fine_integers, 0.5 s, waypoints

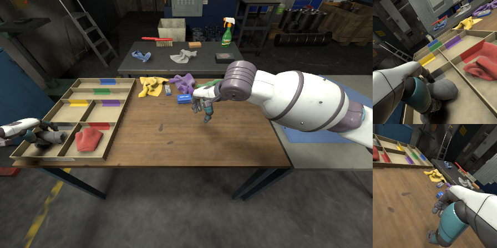R 630 -65 962, 0 0 -100, 87 50 0, 48, tips 21 24 153, 30 92 154, 6 92 155. L 586 674 837, 10 -1 -99, -99 0 -10, 28, tips 21 -41 154, 30 -108 155, 5 -71 157. Base. Head 0 50. Camera 206 0 1406, 64 0 -77, 0 -100 0
63034,-6499,96203,15763,27167,32,4791,2100,2369,15310,3000,9181,15448,581,9218,15478,58650,67417,83655,-21666,21760,-1174,2784,2148,-4132,15414,2968,-10768,15474,480,-7143,15717,0,0,0,9,8794

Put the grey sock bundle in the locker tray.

63025,-6513,96197,15764,27169,32,4827,2124,2422,15313,2995,9105,15443,584,9226,15474,59322,67333,83018,-21479,21574,-1540,1273,2149,-4581,15305,2966,-10788,15474,548,-6499,15444,-1,-8,-1,-12,8781
